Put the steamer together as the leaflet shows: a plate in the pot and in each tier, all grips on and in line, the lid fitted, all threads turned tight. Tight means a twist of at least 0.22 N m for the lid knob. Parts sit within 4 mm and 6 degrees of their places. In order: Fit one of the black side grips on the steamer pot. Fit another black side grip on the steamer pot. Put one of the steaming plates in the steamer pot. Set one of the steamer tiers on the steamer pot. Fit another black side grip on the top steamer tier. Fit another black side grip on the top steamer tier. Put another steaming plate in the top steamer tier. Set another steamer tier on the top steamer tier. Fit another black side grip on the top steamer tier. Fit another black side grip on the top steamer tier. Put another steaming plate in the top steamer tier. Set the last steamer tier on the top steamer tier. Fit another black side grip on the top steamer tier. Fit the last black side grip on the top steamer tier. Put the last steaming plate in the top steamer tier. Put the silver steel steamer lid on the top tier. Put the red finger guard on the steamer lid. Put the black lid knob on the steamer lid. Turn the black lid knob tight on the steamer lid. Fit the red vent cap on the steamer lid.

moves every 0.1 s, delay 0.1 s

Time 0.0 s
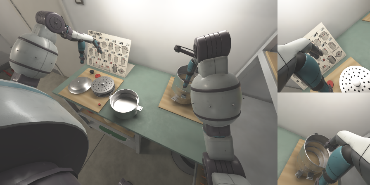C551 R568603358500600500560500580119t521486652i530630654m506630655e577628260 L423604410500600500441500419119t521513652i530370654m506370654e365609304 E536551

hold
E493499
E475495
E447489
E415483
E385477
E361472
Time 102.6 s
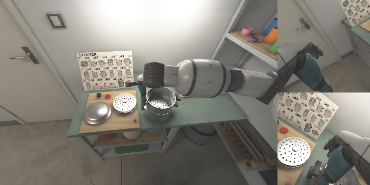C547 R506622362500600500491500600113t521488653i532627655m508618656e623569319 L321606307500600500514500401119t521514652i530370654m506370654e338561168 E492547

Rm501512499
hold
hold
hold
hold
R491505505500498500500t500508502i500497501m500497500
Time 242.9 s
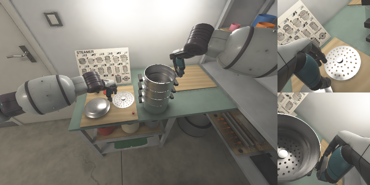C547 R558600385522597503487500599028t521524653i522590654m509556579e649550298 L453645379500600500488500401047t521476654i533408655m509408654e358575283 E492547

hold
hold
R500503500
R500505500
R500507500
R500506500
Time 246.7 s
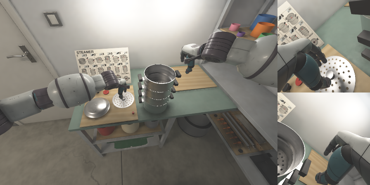C547 R569593390512593536485466593041t521516653i522600654m509554592e662550276 L469653391500600500488500401048t521476654i533408655m509408654e374582296 E492547

R521515506519497507500
R520517505519498507500 L500501500500501500500
R519518505519498506500 L500500500
R518520505519498506500
R517521505519497506500
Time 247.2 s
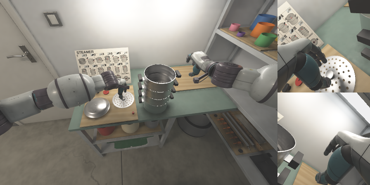C547 R579599394501577564487436576041t521516653i522600654m509554592e667551263 L469653391500600500487500401048t521476654i533408655m509408654e374582296 E492547

R516523504519497506500
R514525504519497506500
R511527503519498507500
R509531503517498506500e493520512
R508533503514498505500
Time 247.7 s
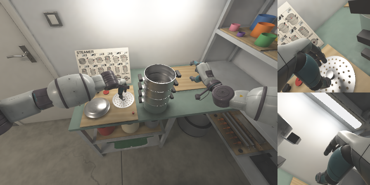C547 R586612397490549586493413549041t521516653i522600654m509554592e666559263 L469653391500600500487500401048t521476654i533408655m509408654e374582296 E492547

R505531503509499503500
R503530500
R501517500
hold
hold
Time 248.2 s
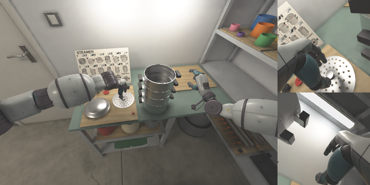C547 R587622397487542590494409542041t521516653i522600654m509554592e663566267 L469653391500600500487500401048t521476654i533408655m509408654e374582296 E492547

hold
L500510499
L500518499e502506500
L500524499e503508499
L499520501e503508499
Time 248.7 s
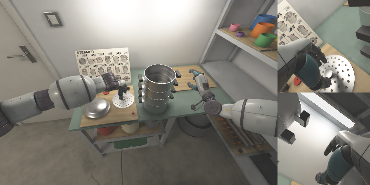C547 R587622397488542590494409542041t521516653i522600654m509554592e663565267 L469659391500600500487500401048t521476654i533408655m509408654e375584296 E492547

L499516500
L500512499
hold
L500502500
Lt500497500i500502500m500502500
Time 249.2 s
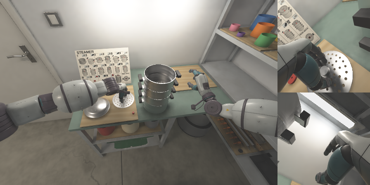C547 R587622397488542590494409542041t521516653i522600654m509554592e663565267 L469664391500600500487500401048t521476654i533408655m509408654e375586295 E492547

Lt500493500i500505500m500505500
hold
Lt500493500i500505500m500505500
Lt500494500i500505500m500505500
Lt500494499i500505500m500505500
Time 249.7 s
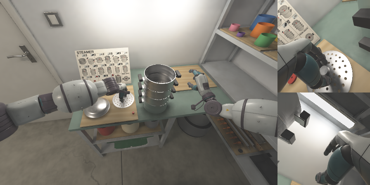C547 R587622397488542590494409542041t521516653i522600654m509554592e663566267 L469663391500600500487500401035t521471654i533415655m509415655e375586295 E492547

Lt500493499i500505500m500505500
Li500505500m500505500
Lt500496500i500506500m500505500
Lt500501500i500506500m500502500
Lt501496499i500502499m500502499
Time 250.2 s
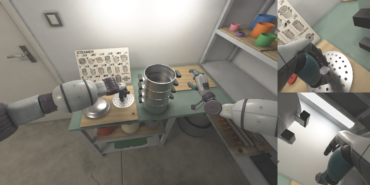C547 R587622397488542590494409542041t521516653i522600654m509554592e663566267 L469663391500600500487500401025t521466653i534422655m509421655e375586295 E492547

Lt502487497i499506498m500506498
Lt502478494i498509497m500509496
Lt502476493i498511497m499511496
Lt502476493i498512496m499512495
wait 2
L500488500
L500473500
L500455501e492478504
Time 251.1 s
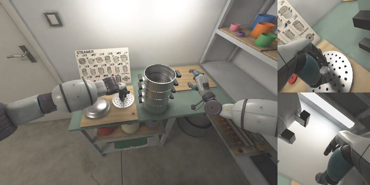C547 R587622397488542590494409542041t521516653i522600654m509554592e663565267 L469659391500600500487500401022t521464653i533422655m509422654e375584295 E492547

L500446500e492472505
L500441500e492471505
L500440500e494472505
L500442500e494472506
L500441501e496471506
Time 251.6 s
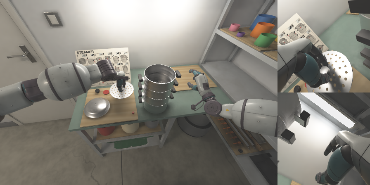C547 R587622397488542590494409542041t521516653i522600654m509554592e663565267 L469630391500600501487501401022t521464653i533422655m509422654e370570297 E492547

L500442500e497472506
L501440501e499471506
L504443500e502472508
L510444499e506473510
L522450496e514476516
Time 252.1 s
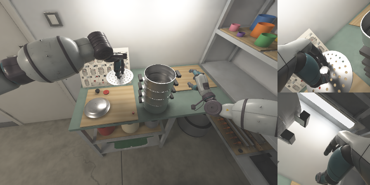C547 R587622397488542590494409542041t521516653i522600654m509554592e663566267 L471601391500600500487500401022t521464653i533422655m509422654e370556301 E492547

L535458495e522480521
L546471493e530486525
L553482493e536490527
L556490492e539493527
L557494491e542495526
